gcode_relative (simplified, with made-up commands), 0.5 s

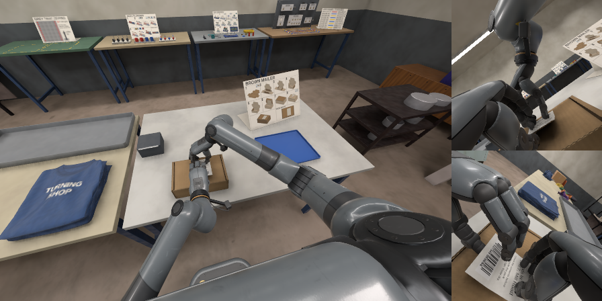R 562 -15 895, -4 1 -100, 13 99 0, 23, tips 17 27 124, 25 67 125, 6 65 124, -14 67 121. L 490 -11 915, 68 -5 -73, -73 0 -68, 31, tips 17 -23 124, 26 -70 124, 6 -70 125, -15 -71 121. Base. Head -14 49. Camera 123 -19 1460, 64 -16 -75, -25 -97 0

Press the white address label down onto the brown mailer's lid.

T1 G91 G1 X0.0 Y0.0 Z0.0 A0.0 B0.0 C0.0 S24.1
T1 M100 (thumb) -1.0 0.5 0.2
T1 M100 (middle) 0.0 2.8 0.5
T2 G91 G1 X0.4 Y-0.4 Z-0.5 A0.0 B0.0 C0.0 S31.4
